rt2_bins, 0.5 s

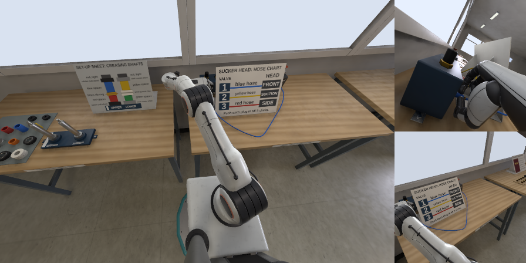R 769 -1 881, 13 -53 -84, -9 -85 52, 0, tips 23 54 153, 27 81 156, 9 64 89, -15 61 80, -31 60 72. Base. Camera 11 150 1518, 56 -5 -83, -10 -100 0

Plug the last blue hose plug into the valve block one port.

0 135 128 128 128 127 127 255 127 128 128 127 128 129 128 128 128 128 128 128 128 128 128 128 128 128
